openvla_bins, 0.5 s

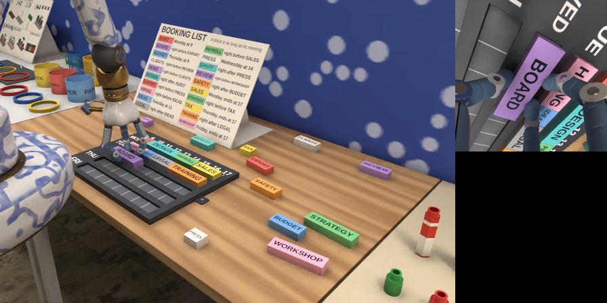R -251 1 1083, 6 86 50, 68 -40 61, 32, tips 0 -30 147, 18 11 146, -18 11 147. Base. Camera 514, 1 -90 -44

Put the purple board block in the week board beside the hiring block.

128 128 128 128 128 128 77 128 113 131 134 136 129 123 136 129 128 128 128
